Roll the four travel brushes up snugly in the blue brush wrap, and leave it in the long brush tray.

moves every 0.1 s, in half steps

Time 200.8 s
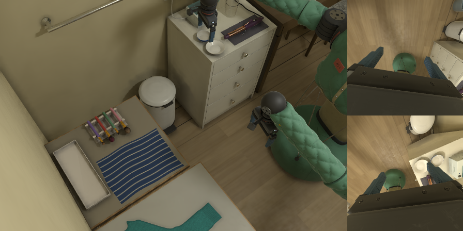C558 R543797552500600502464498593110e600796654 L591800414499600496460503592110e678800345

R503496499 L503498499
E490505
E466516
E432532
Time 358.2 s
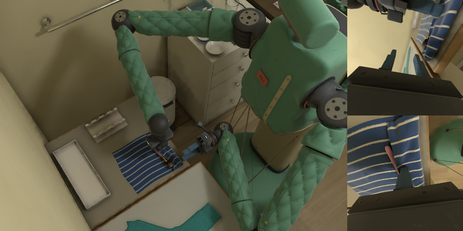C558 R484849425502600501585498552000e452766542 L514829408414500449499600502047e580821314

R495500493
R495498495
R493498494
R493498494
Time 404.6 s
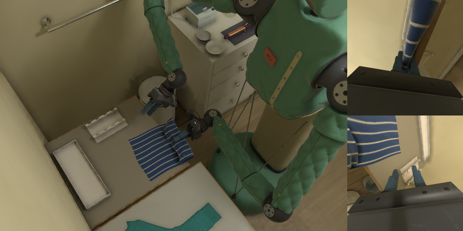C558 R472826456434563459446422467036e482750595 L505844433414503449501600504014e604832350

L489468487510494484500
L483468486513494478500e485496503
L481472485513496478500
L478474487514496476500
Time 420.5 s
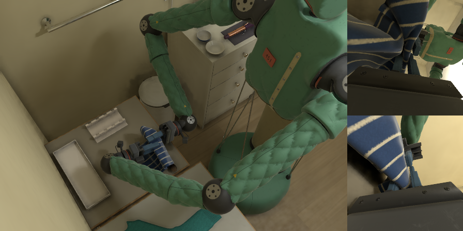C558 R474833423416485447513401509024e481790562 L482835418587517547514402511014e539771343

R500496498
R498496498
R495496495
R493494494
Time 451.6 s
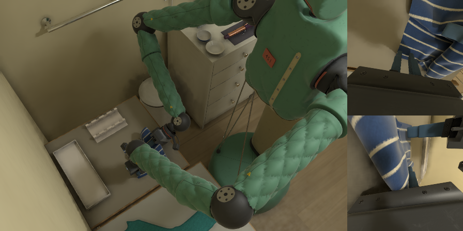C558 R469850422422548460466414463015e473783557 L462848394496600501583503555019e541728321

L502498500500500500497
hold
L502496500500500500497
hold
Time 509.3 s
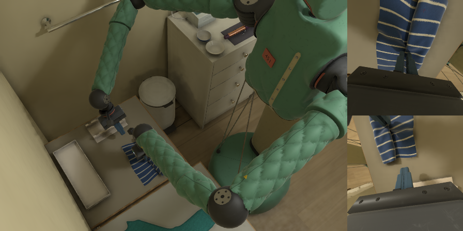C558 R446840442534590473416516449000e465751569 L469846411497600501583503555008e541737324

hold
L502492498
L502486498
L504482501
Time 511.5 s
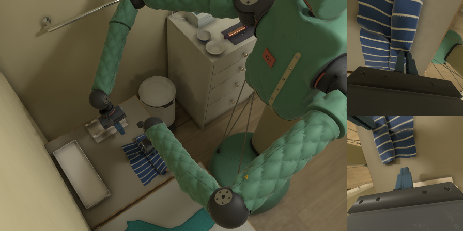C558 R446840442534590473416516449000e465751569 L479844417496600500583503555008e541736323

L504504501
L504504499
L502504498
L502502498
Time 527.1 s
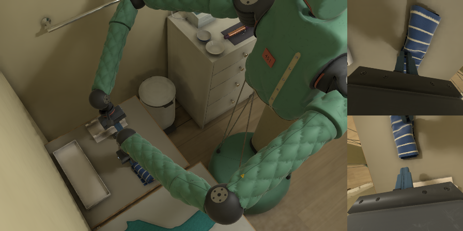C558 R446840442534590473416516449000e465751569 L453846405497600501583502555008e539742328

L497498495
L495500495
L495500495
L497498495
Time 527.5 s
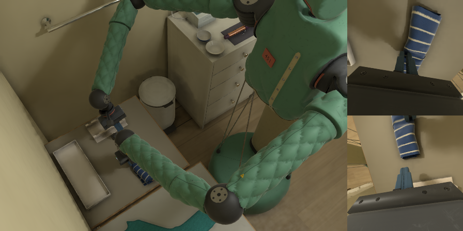C558 R446840442534590473416516449000e465751569 L452846405497600501583502555007e539742328

L497498495
hold
hold
hold
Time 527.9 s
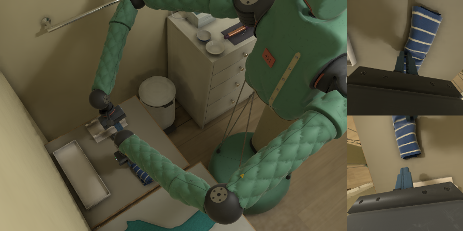C558 R446840442534590473416516449000e465751569 L451846404497600501583502555008e539742328

L502492498
L502486498
L504480501
L505478503
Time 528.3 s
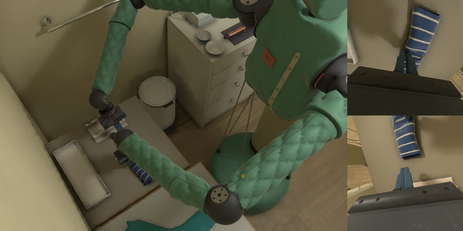C558 R446840442534590473416516449000e465751569 L451844404497600501583502555008e539741327

L513478507
L520478511
L527484514
L531490515
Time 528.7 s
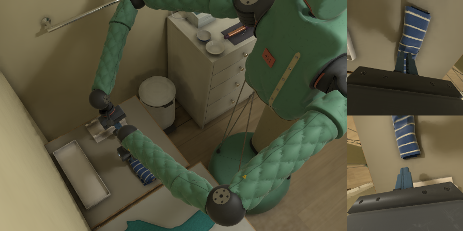C558 R446840442534590473416516449000e465751570 L455840406496600501583503556008e540739326

L533498518e497506505
L529504517e496508509
L523508516e496512509
L518506510
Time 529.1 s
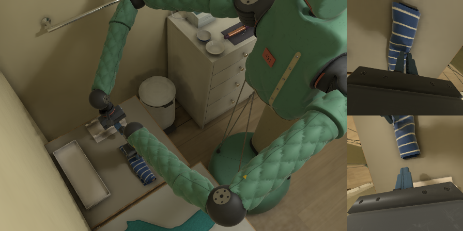C558 R446840442534590473416516449000e465751569 L461842410496600501583503556008e540739326

L513504505
hold
hold
hold
L504500501
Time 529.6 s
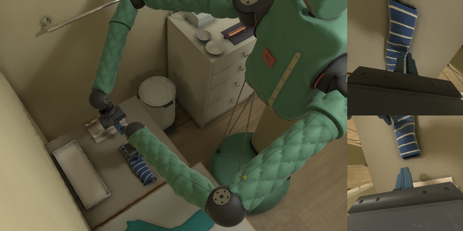C558 R446840442534590473416516449000e465751569 L462842411497600501583502555008e540739325

L504504501
L504506501
L504506501
L504504501
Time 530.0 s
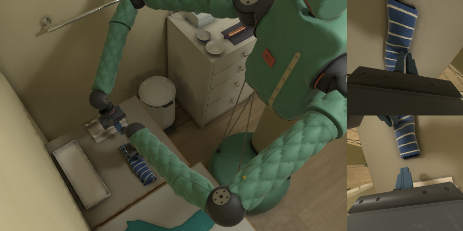C558 R446840442534590473416516449000e465751569 L462844411497600501583502555008e540740326

L504504501
L504504501
L504502501
L502502498
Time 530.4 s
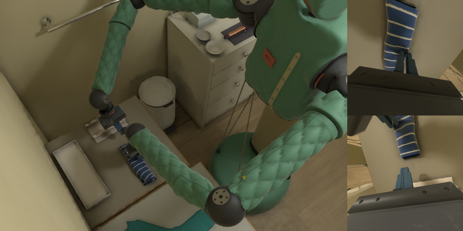C558 R446840442534590473416516449000e465751569 L462845411497600501583502555008e540741326

L502502498
hold
L504498501
hold
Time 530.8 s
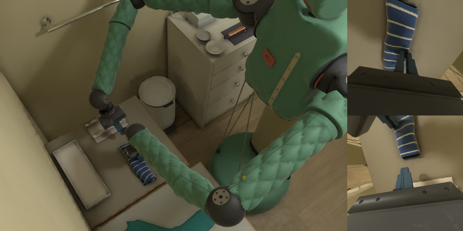C558 R446840442534590473416516449000e465751569 L462846411497600501583502555008e540742326

hold
hold
hold
L502498498
L500500498
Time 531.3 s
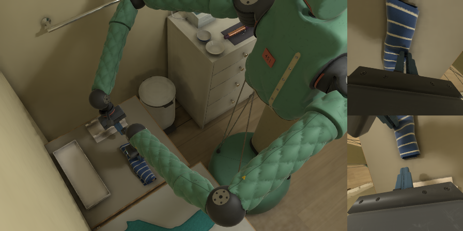C558 R446840442534590473416516449000e465751569 L462846411497600501583502555008e540742326

hold
L500500498
L498500498
L497498495
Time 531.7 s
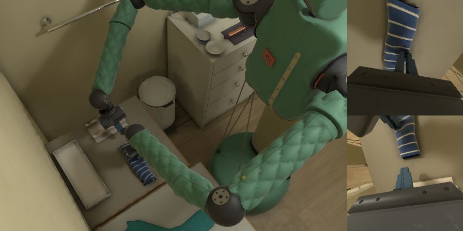C558 R446840442534590473416516449000e465751569 L462846411497600501583502555007e540742326

L495500495
L493500494
L495500495
L495500493
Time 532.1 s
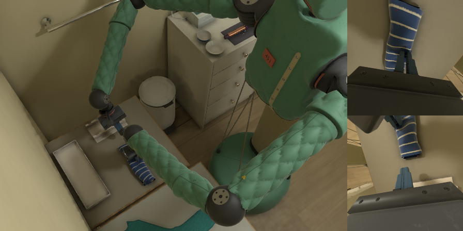C558 R446840442534590473416516449000e465751569 L460846410497600501583502555007e540742327

L495500495
L495498495
L497498495
L495498495
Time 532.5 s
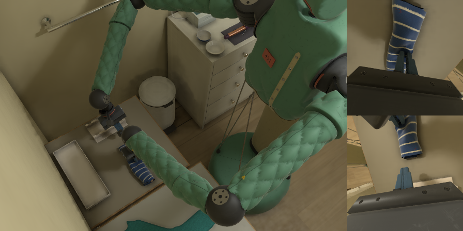C558 R446840442534590473416516449000e465751569 L458846409497600501583502555008e540743327

L495498495
L495498493
L495500493
L493500494
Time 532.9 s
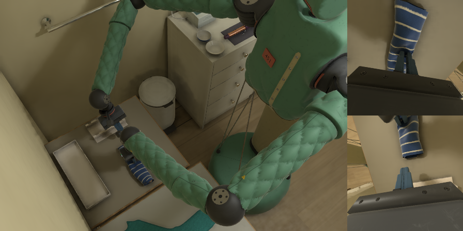C558 R446840442534590473416516449000e465751569 L457846408497600501583502555008e540743327

L495498495
L495498495
L495498495
L495498495
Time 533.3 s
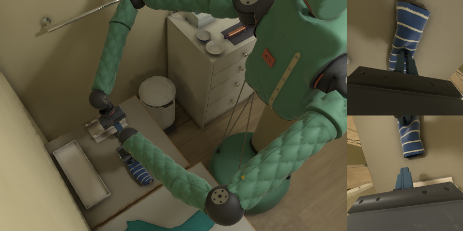C558 R446840442534590473416516449000e465751569 L455846407497600501583502555008e540743327

L495498495
L495498495
L495498495
L495498495
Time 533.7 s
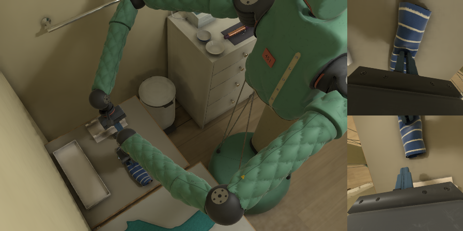C558 R446840442534590473416516449000e465751569 L453846406497600501583502555008e539743327

L495498495
L497498495
L497498495
L497498495
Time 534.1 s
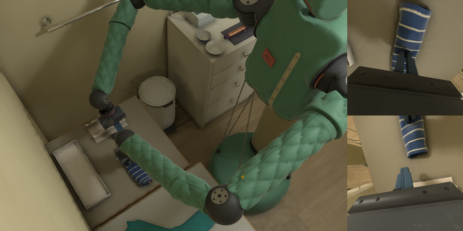C558 R446840442534590473416516449000e465751569 L452846405497600501583502555007e539743328

hold
hold
hold
L502500498
L500500498
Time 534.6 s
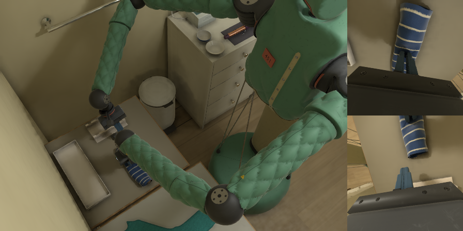C558 R446840442534590473416516449000e465751569 L452846405497600501583502555007e539743328

L499498496
L497498495
L495500495
L495500495
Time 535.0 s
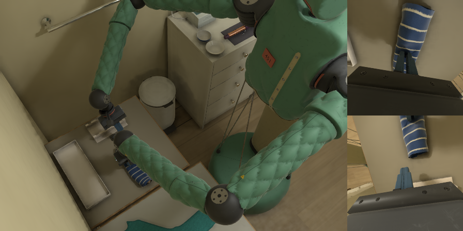C558 R446840442534590473416516449000e465751569 L450846404497600501583502555007e539744328

L495498495
L495498495
L495500495
L495498495
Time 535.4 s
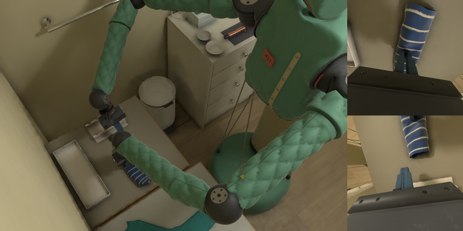C558 R446840442534590473416516449000e465751569 L449846403497600501583502555007e539744328

L495498495
L495500493
L497498493
L497498495
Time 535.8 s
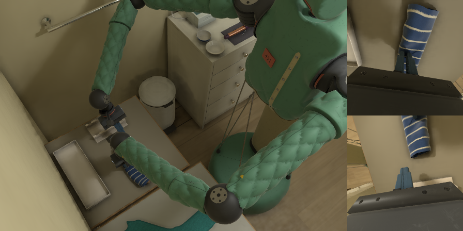C558 R446840442534590473416516449000e465751569 L447846402497600501583502555008e539744329

L495500495
L495500495
L495498495
L497498495
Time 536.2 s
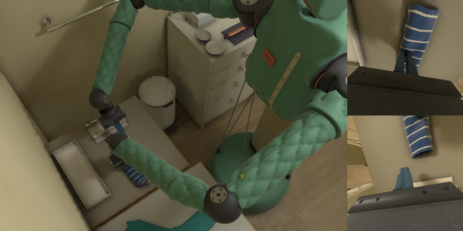C558 R446840442534590473416516449000e465751569 L446846401497600501583502555008e539744329

L498500498
hold
hold
hold
